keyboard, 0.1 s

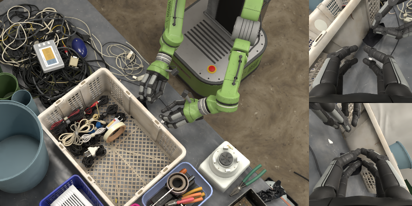R -6 1719 789, -36 22 -91, -56 -83 2, 0, tips 18 -4 147, 18 6 148, -18 10 149, -18 -5 148. L 62 1718 712, -84 55 -2, 24 41 88, 12, tips 18 14 147, 18 -14 147, -18 -14 146, -18 14 147. Camera 1795, 1 91 41, 100 -1 0

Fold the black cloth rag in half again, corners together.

R> a4 r3 w4 k1 e2 l3 L> x1
